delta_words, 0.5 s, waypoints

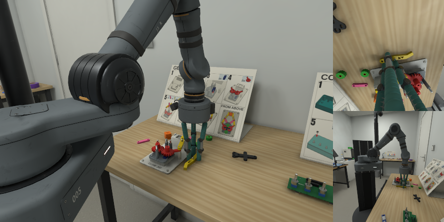R 79 384 611, 0 100 0, -8 0 -100, 22. Base. Camera 399, -1 34 94, 100 4 0

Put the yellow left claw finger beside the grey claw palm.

R left 14 up 75 away 7 ccw 20 close 12 B500500500
